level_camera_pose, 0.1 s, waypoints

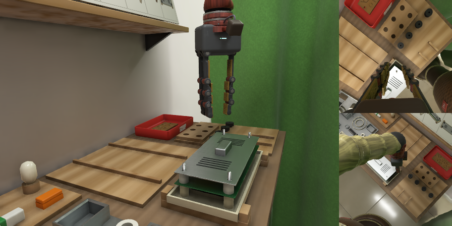R 108 114 551, 0 100 -1, 97 0 25, 38. Camera 1056, -1 22 97, 100 3 0
R527529388500600499597500525038

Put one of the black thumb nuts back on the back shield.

R528530396501600499587500550038
